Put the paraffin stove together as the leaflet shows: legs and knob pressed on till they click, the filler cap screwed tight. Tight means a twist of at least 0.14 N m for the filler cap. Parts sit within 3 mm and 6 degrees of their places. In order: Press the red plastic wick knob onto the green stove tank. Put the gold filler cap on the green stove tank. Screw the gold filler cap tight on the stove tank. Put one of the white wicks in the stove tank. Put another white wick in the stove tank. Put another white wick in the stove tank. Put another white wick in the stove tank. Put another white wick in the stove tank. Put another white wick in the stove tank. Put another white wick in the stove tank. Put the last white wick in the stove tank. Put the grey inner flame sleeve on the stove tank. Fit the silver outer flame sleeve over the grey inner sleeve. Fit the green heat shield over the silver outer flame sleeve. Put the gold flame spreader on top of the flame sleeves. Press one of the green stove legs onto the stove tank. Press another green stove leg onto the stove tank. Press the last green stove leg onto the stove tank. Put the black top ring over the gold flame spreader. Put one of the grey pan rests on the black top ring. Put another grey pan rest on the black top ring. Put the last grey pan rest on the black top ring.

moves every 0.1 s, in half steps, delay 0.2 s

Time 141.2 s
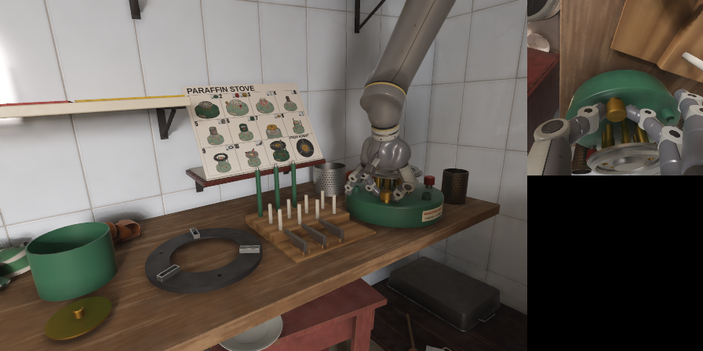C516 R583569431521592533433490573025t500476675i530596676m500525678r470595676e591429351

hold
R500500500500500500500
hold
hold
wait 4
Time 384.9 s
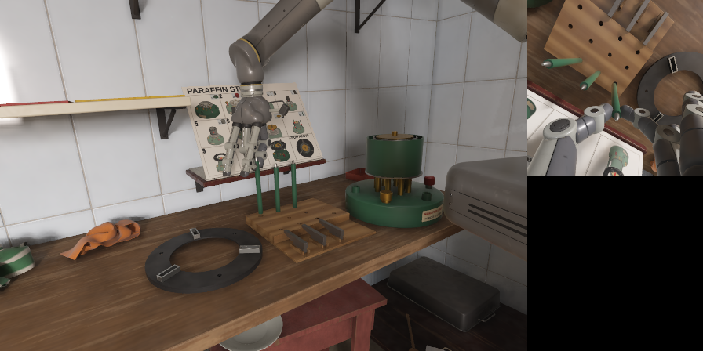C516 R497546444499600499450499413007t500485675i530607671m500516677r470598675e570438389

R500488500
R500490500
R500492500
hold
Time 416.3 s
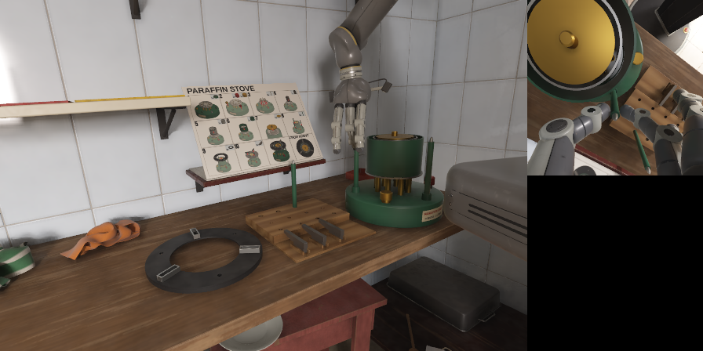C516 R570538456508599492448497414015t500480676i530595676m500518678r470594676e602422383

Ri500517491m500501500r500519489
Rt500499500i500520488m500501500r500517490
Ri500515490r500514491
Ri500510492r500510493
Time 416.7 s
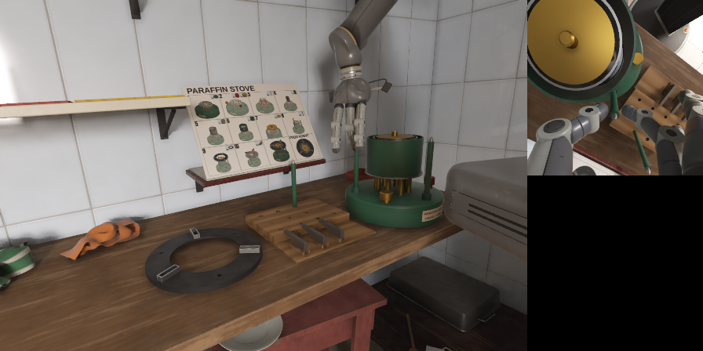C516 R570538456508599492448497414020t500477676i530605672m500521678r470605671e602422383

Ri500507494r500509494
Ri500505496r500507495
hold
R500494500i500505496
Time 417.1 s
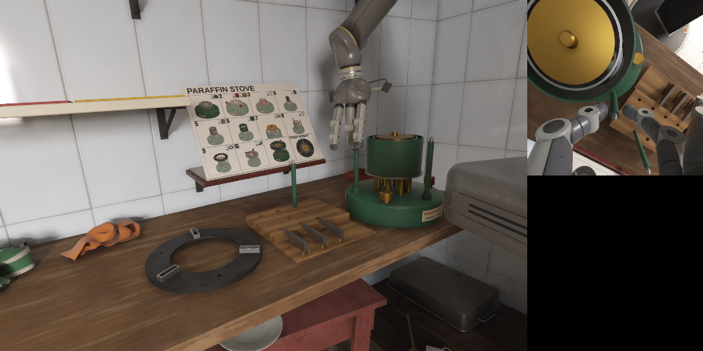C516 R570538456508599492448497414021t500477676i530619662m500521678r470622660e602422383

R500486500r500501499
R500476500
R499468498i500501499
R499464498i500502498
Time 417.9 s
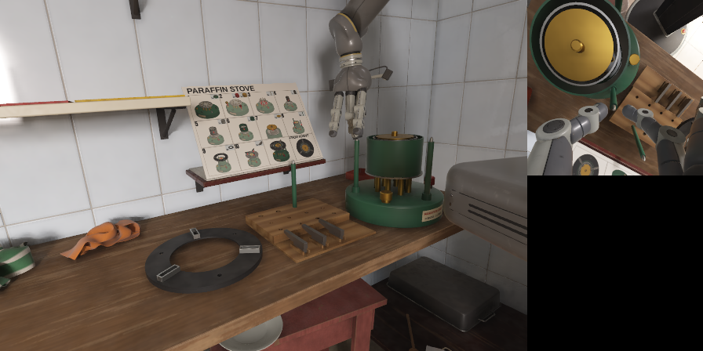C516 R570528456508599493449498414021t500477676i530623659m500521678r470623659e603419379

hold
hold
R494502500500502500500
R487502499503504501500t500495500m500505500
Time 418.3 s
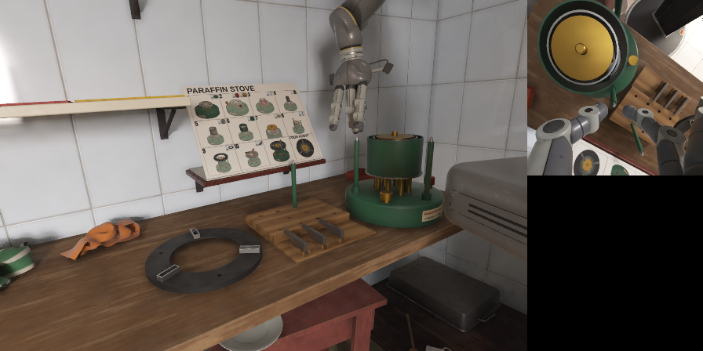C516 R570526456508599492448497414021t500477676i530622659m500521678r470623659e603419379

R473502497504508505500
R463502497507512506500t500495500
R448504498507518506500
R434508499507522508500m500501500
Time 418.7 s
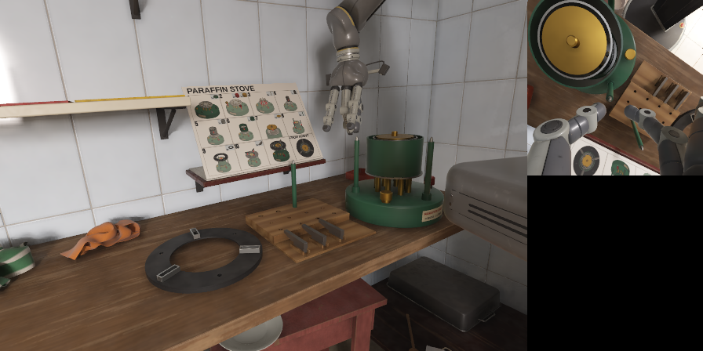C516 R564527455505600495443498418030t500473676i530622659m500526678r470623659e602419378

R428514501509522507500
R430520500508524505500
R429524503507524506500
R427526506504524505500
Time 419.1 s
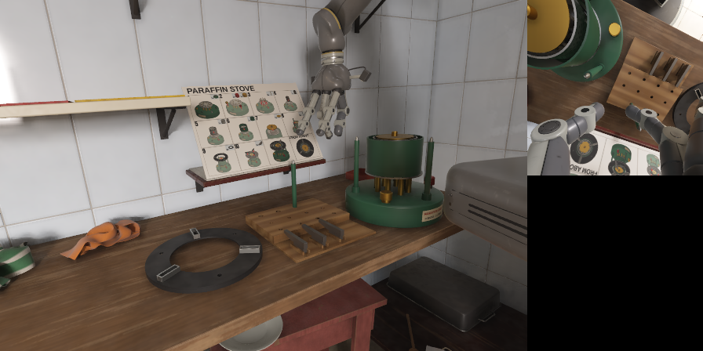C516 R549530455500600500430500429032t500471676i530622659m500526678r470623659e598421379

R430528507503522503500
R435528509503518503500
R443526506503514503500
R453524505503510503500
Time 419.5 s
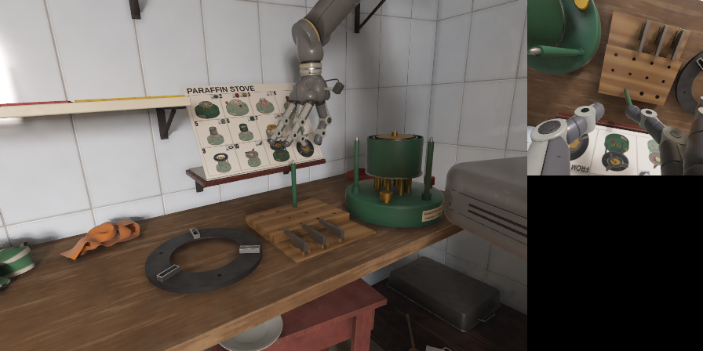C516 R534536457498600503419500442032t500471676i530622659m500526678r470623659e590425384

R465518502503506503500
R475512503
R486508503
R492504503
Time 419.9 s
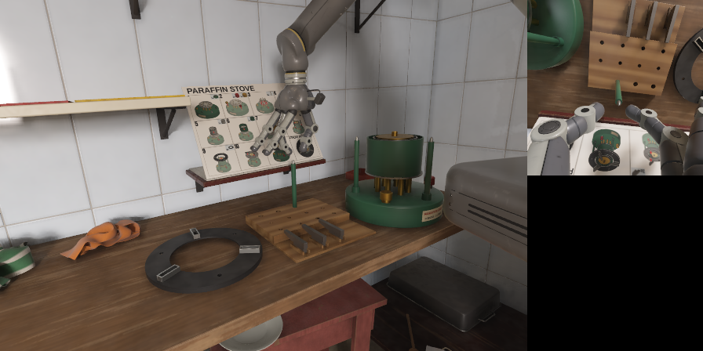C516 R525540458497600504416500446032t500471676i530622659m500526678r470623659e585429387

hold
R497500499
hold
R500500500
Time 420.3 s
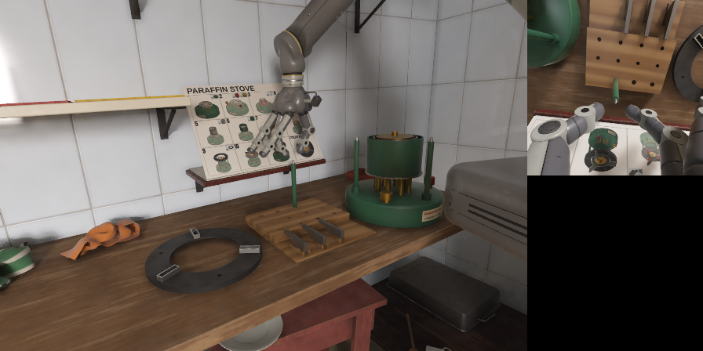C516 R524541458496600504416499446032t500471676i530622659m500526678r470623659e584429388

hold
R502504499
R502508499
R502510499
R502512499
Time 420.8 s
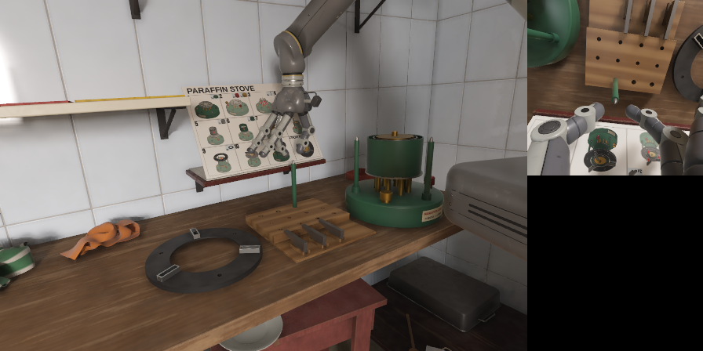C516 R524541458496600504416499446032t500471676i530622659m500526678r470623659e584429388

R500512500
R500510500
R500510500
R502510499
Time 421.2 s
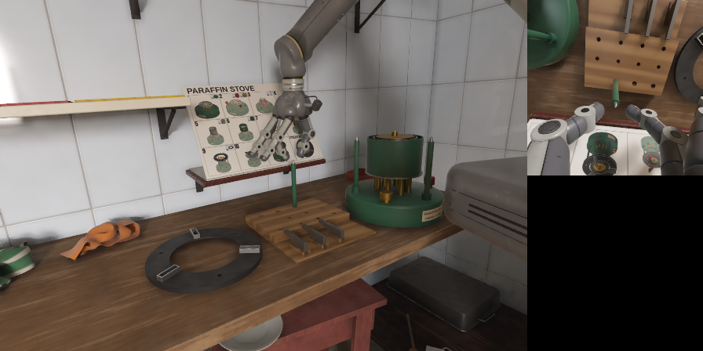C516 R524544458496600504416499446032t500471676i530622659m500526678r470623659e584430389

R503510501
R503510501
R500510500
R499510498
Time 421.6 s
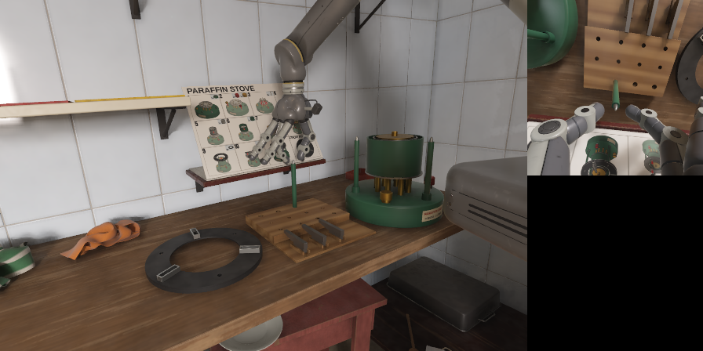C516 R524546458496600504416499446032t500471676i530622659m500526678r470623659e584431389

R499512498
R500512500
R500512500
R500510500
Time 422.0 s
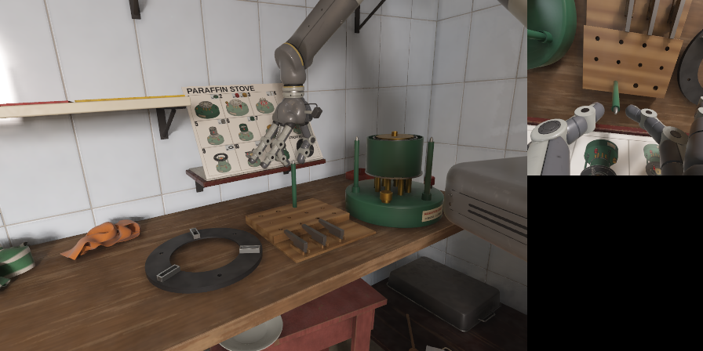C516 R524548458496600504416499446032t500471676i530622659m500526678r470623659e583431390

R500510500
R500510500
R500510500
R500508500
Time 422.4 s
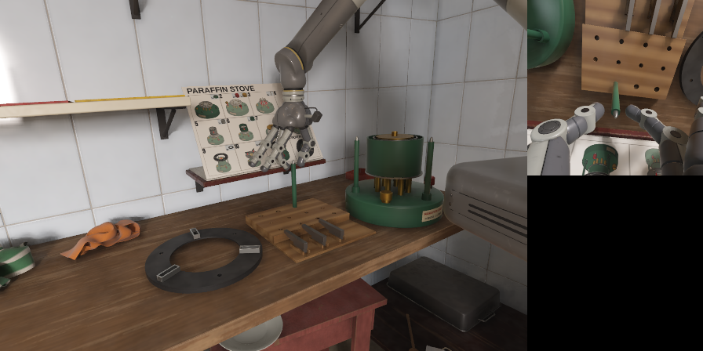C516 R524551458496600504416499446032t500471676i530622659m500526678r470623659e583433391

hold
hold
hold
Rt500505500i500502498m500495500
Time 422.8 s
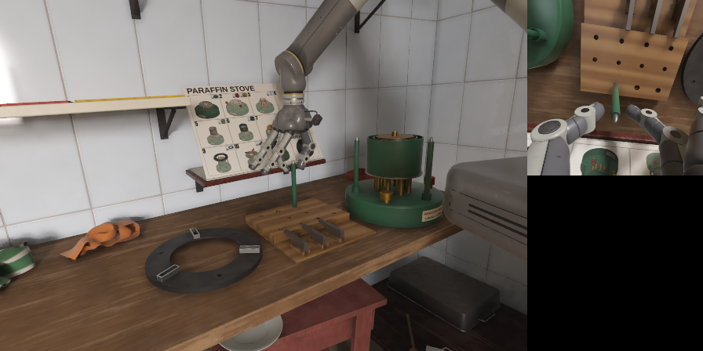C516 R524553458496600504416499446032t500471676i530622659m500526678r470623659e582433391

hold
Rm500495500
Rt500505500m500495500
Rt500504500m500495500
Rt500504500m500495500
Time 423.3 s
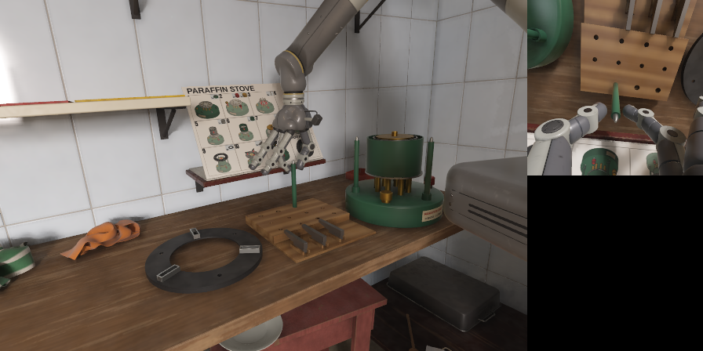C516 R524553458496600504416499446022t500476676i530621660m500521678r470623659e582433391

Rt500504500m500495500
Rt500504500m500495500
Rt500504500m500495500
Rt500502499m500496498
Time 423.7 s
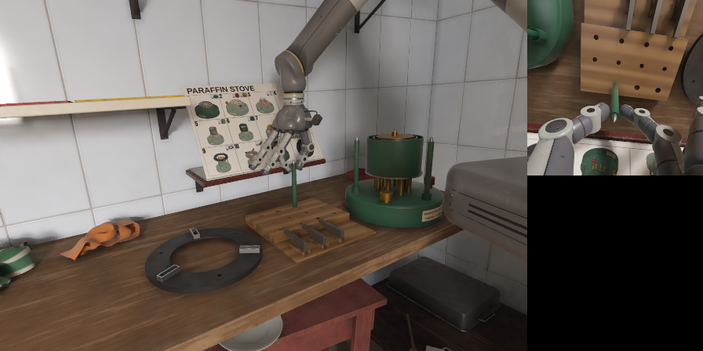C516 R524553458496600504416499446012t500481676i530621660m500515678r470623659e582433391

Rt500509496i500500499m500484493r500499501
Rt500517492i500497503m500474486r500495504
Rt500520491i500493505m500470484r500491507
Ri500493505r500491507
Ri500493505r500492506
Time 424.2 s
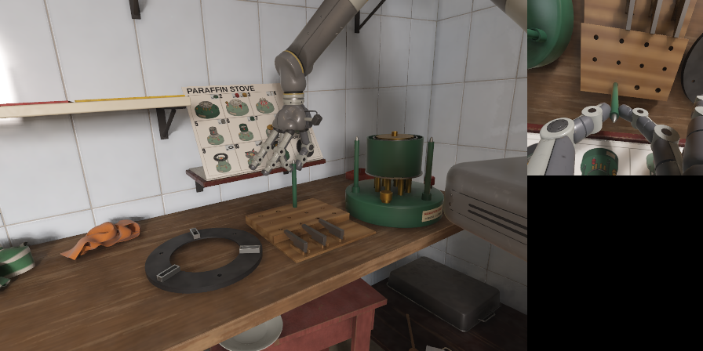C516 R524553458496600504416499446008t500482675i530618663m500513677r470620661e583433391

Ri500492505r500492505
Ri500492505r500492505
Ri500492505r500492505
Ri500492504r500492505
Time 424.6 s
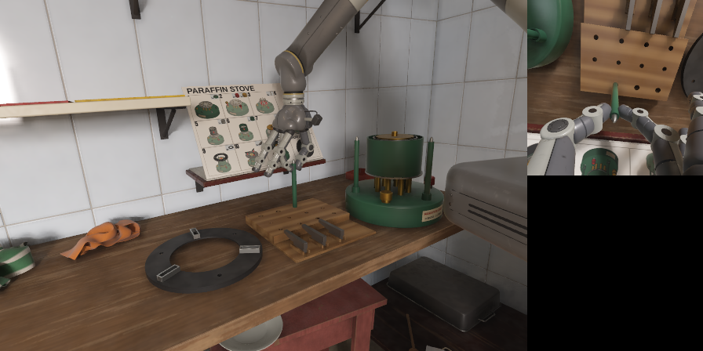C516 R524553458496600504416499446008t500483675i530609669m500513677r470609669e583433391

R500498500
R500494500
R500492500i500495502
R500490500
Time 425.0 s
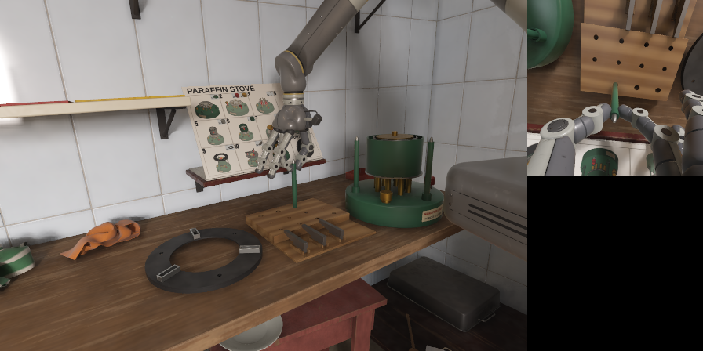C516 R524552458496600504416499446008t500483675i530600674m500513677r470601674e583433391

R501488502
R501486502
R500488500
R499490498499500498500
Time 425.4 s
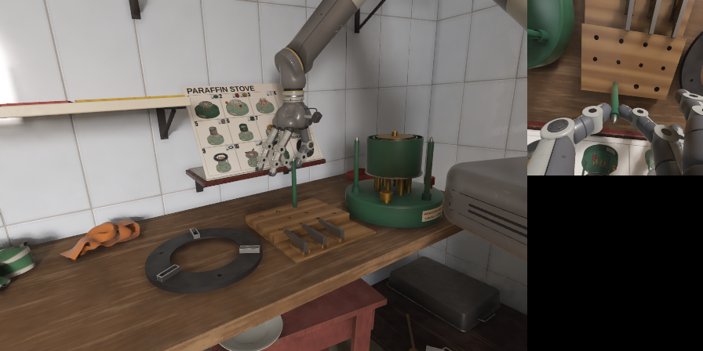C516 R524550458496600504416499446008t500483675i530596676m500513677r470600675e583432390

R499490498
R500488500
R500488500
R500488500
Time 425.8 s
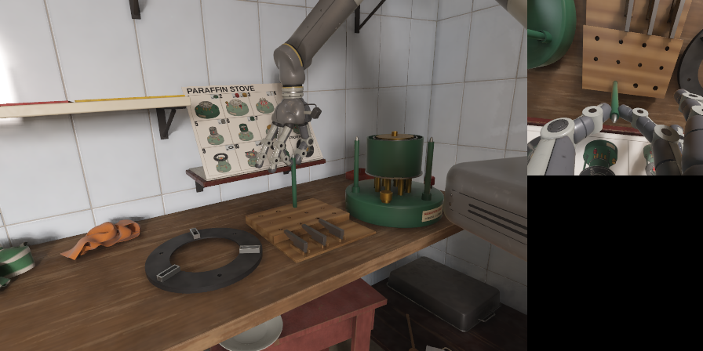C516 R524548458497600504416500446007t500483675i530596676m500513677r470600675e583431390

R500488500
R500488500
R500490500
R500492500
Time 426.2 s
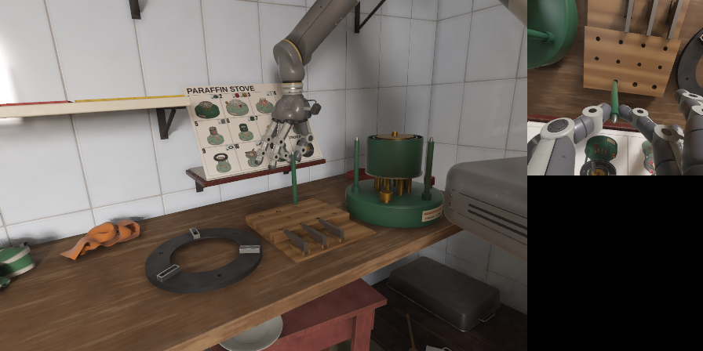C516 R524545458497600504416500446007t500483675i530596676m500513677r470600675e584431389

R500494500
hold
hold
hold
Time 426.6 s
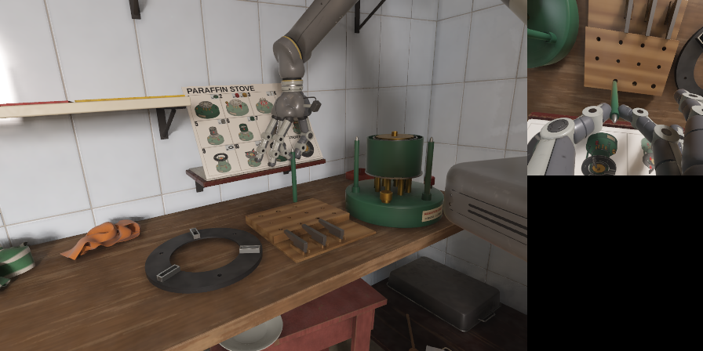C516 R524544458497600504416500446007t500483675i530596676m500513677r470600675e584430389

R507498502500502500500
R514494503500504500500
R523488504500508500500
R530486506500510500500
R538480510498512501500
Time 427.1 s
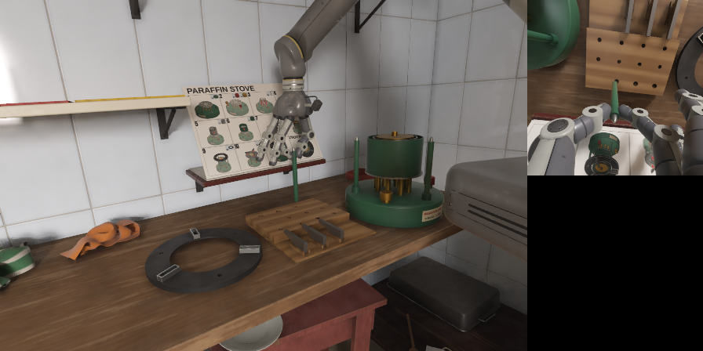C516 R526543458497600504415500448007t500483675i530596676m500513677r470600675e585429388

R547474512499516503500
R554470514501518502500
R557470515500520500500
R557474515497522499500
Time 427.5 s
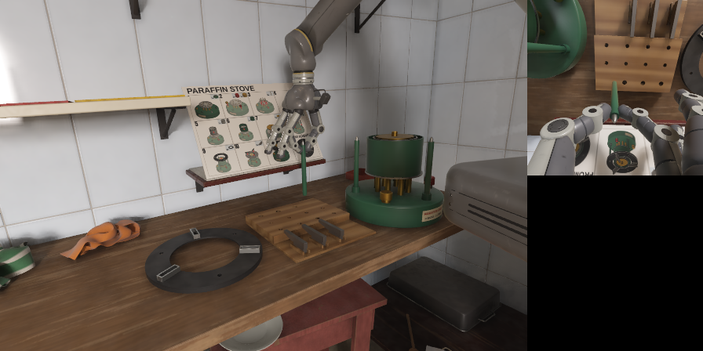C516 R535538461496600504409499458007t500483675i530596676m500513677r470600675e590426385

R556478518498524501500
R552482519500524500500
R547484519500524500500
R546490519499526498500
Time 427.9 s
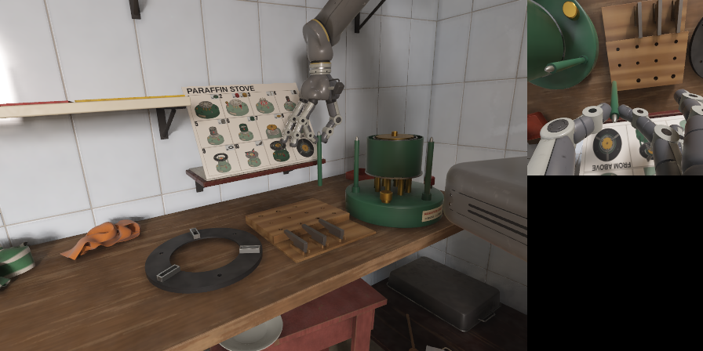C516 R547533464497600505403498474007t500483675i530596676m500513677r470600675e595423383

R546494521499528498500
R546494521500528500500
R546492521500530500500
R546494521500530500500
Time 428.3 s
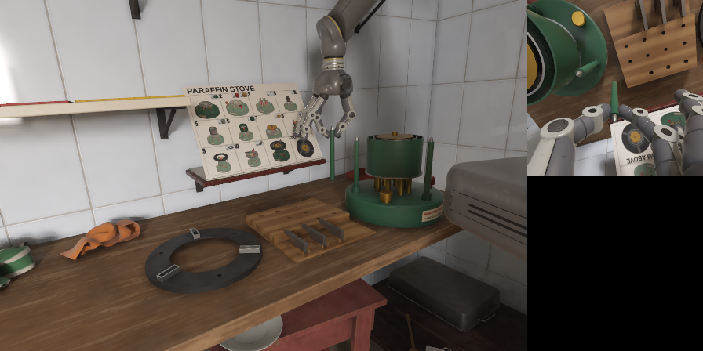C516 R556531468498600505400498491007t500483675i530596676m500513677r470600675e596423383

R549494522500530500500e501502502
R549494522500530500500
R546492519500528500500
R547494519500528500500
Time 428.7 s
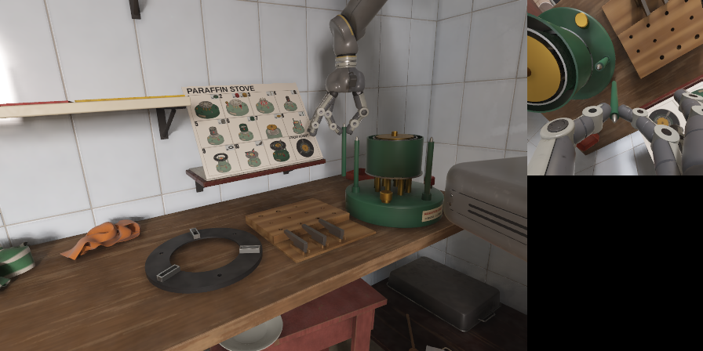C516 R567529473499600505401498514007t500483675i530596676m500513677r470600675e598423384

R549496518501528497500
R549498516499528498500
R551500515500530500500
R553502517500530500500
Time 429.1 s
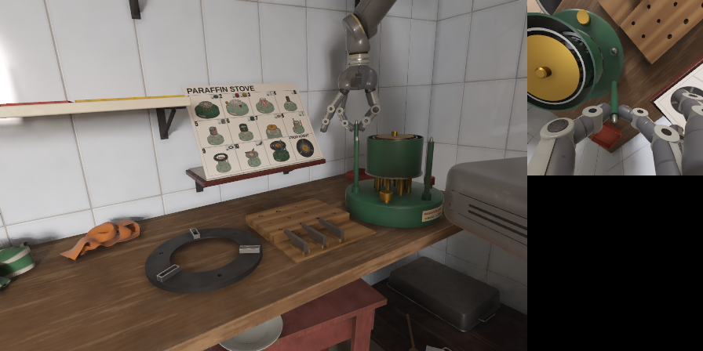C516 R579528478501600505408499538007t500483675i530596676m500513677r470600675e600424385

R555500516500530500500
R550500514500528500500
R547502512502528499500
R547502510502526499500
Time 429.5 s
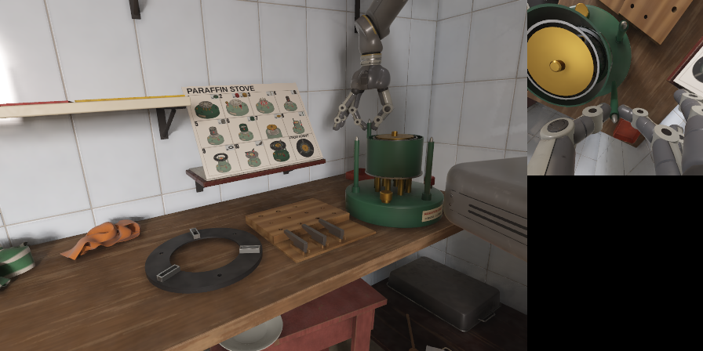C516 R590528481502600505419498559007t500483675i530596676m500513677r470600675e602425387

R547502510500524500500
R544502509500524500500
R540504509500522500500
R532502505500516500500
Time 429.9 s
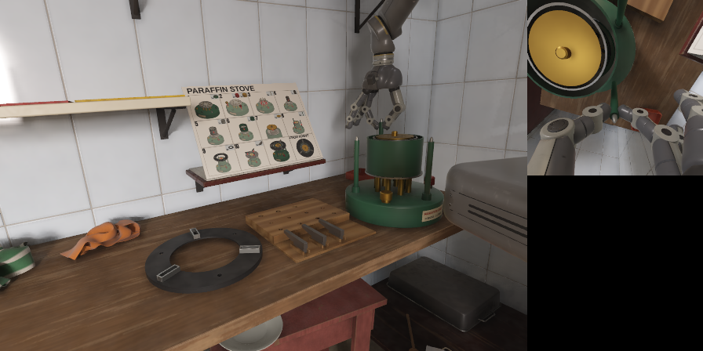C516 R600529484502600505432498574007t500483675i530596676m500513677r470600675e604425389

R525502504500510500500
R515502501500506500500
R506502500
R503502501
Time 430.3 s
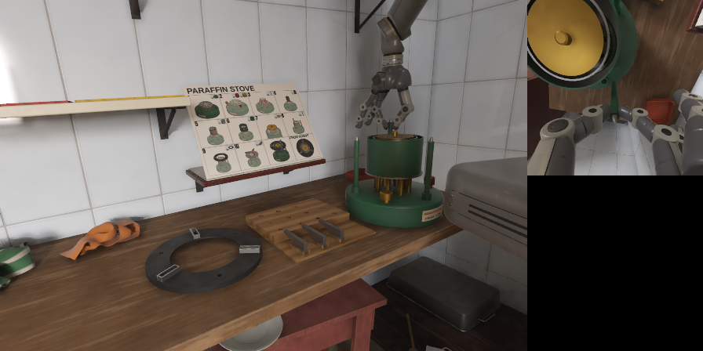C516 R607530485503600504441498581007t500483675i530596676m500513677r470600675e605426390

hold
hold
hold
R500500496
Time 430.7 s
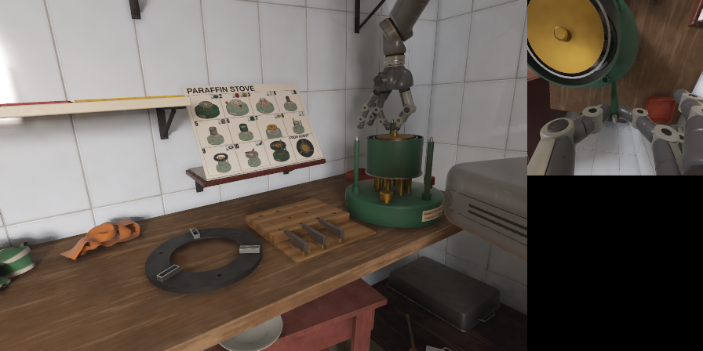C516 R607530485503600504441498581007t500483675i530596676m500513677r470600675e605426390

R504500492
R507500489
R507500485
R506502483
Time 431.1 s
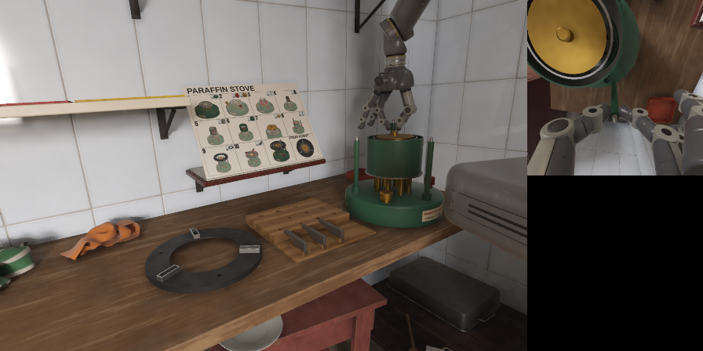C516 R608530484503600504441498581007t500483675i530596676m500513677r470600675e605425389

R507502485
R509502484
R509502484
R506500487
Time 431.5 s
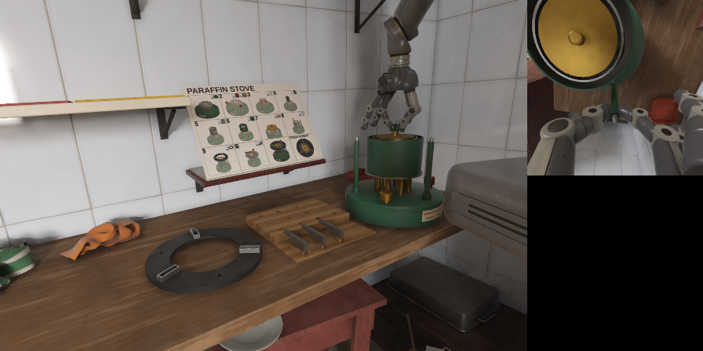C516 R609531481503600504441498581007t500483675i530596676m500513677r470600675e606424387

R504500492
hold
hold
hold
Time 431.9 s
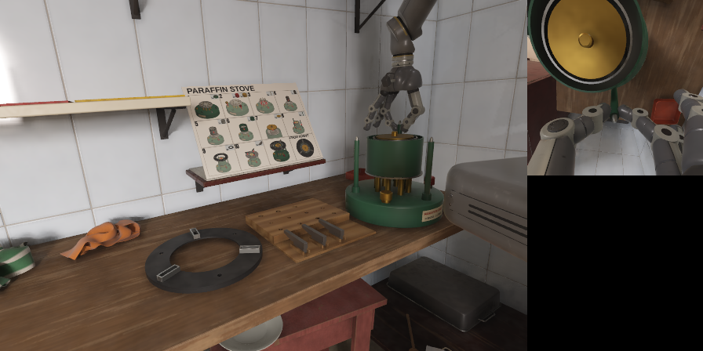C516 R611531478503600504441498581007t500483675i530595676m500513677r470600675e607423385

R500502500
R501504502
R501506502
R501506502
R499506503
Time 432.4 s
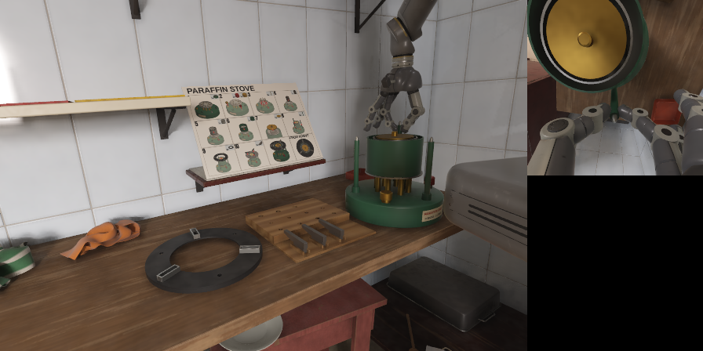C516 R611532479503600504441498581007t500483675i530595676m500513677r470600675e607423386

R499508503
R498508501
R500508500
R500508500
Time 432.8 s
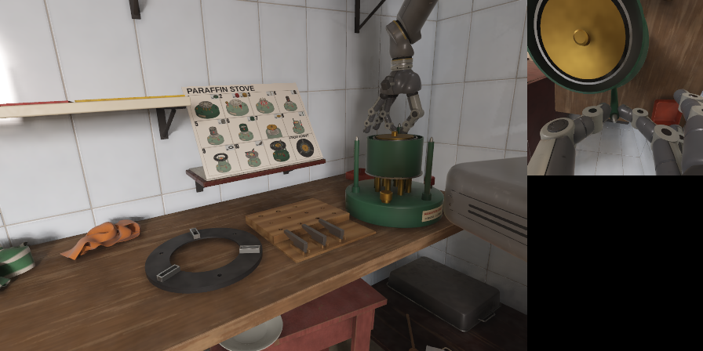C516 R610534479503600504441498581007t500483675i530595676m500513677r470600675e606424387

R502510499
R501510497
R499508498
R500508500
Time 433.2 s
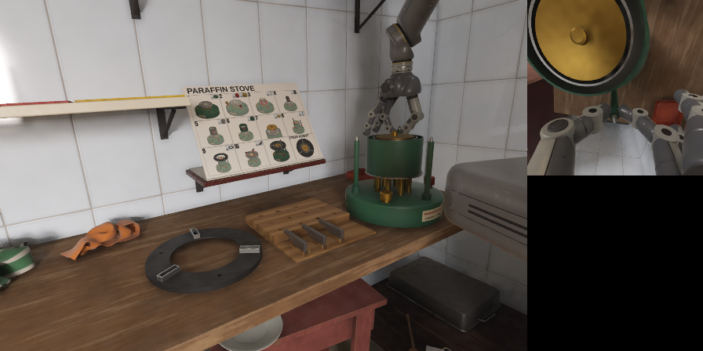C516 R611536479503600504441498581007t500483675i530596676m500513677r470600675e606424387

R500508500
R500506500
hold
R498502501
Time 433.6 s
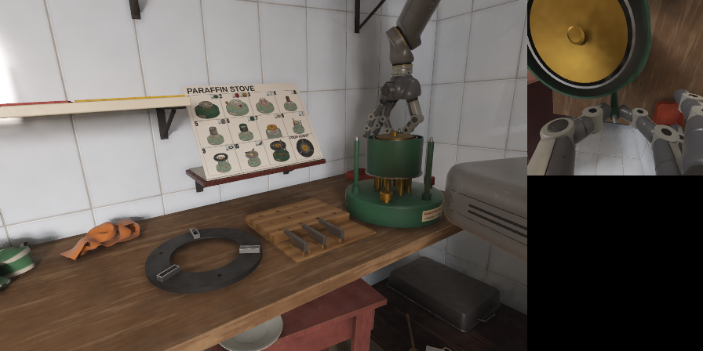C516 R611537479503600504441498581007t500483675i530596676m500513677r470600675e606424388

R500504500
hold
R500502500
R500504500
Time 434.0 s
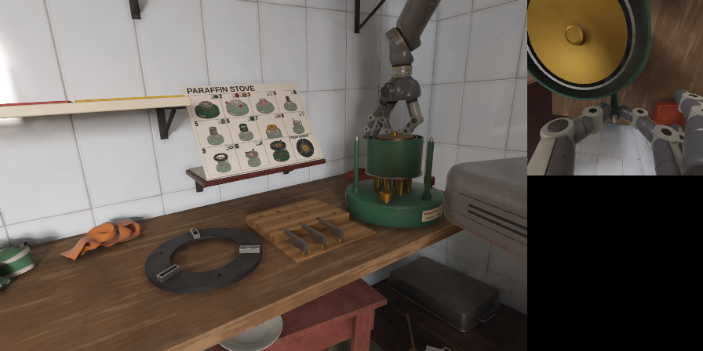C516 R610538479503600504441498581007t500483675i530596676m500513677r470600675e606425388

R500506500
hold
R500508500i500499501m500472486
R500508500
R500510500
